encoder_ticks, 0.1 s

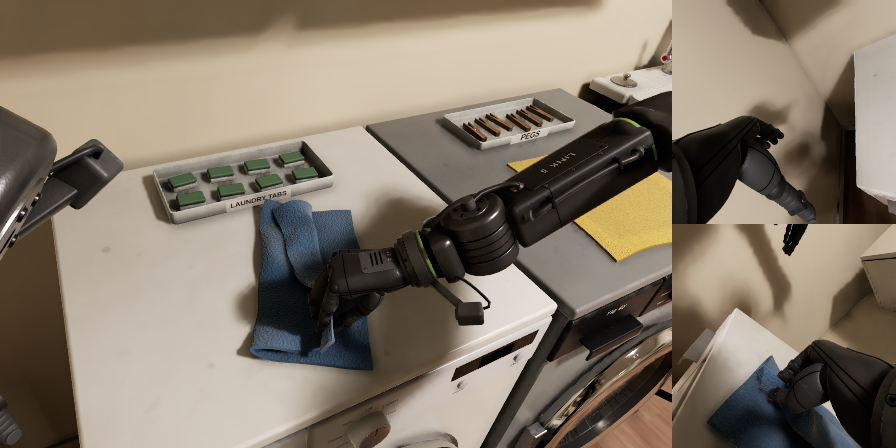R joints 37 102 -64 136 9 -16 76, 419 -301 37, 36 15 -92, 85 36 39, 2, tips 15 29 105, 17 45 106, 4 43 106, -11 40 103, -23 40 92. L joints 127 12 -111 85 91 -69 73, 568 -20 232, 0 0 -100, -100 0 0, 81, tips 13 10 103, 18 -89 104, 3 -90 105, -11 -90 102, -24 -88 86. Torso joints 644. Camera 332 55 485, 19 -75 -63, -95 -30 7
2471,3210,1316,3598,2147,1871,2911,2,15,29,105,17,45,106,4,43,106,-11,40,103,-23,40,92,3489,2182,785,3017,3088,1263,2882,81,13,10,103,18,-89,104,3,-90,105,-11,-90,102,-24,-88,86,644

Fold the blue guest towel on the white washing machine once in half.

2451,3216,1341,3608,2185,1846,2895,0,14,41,100,17,39,103,3,45,105,-11,44,103,-25,47,93,3489,2182,785,3018,3088,1263,2882,81,13,10,103,18,-89,104,3,-90,105,-11,-90,102,-24,-88,86,644
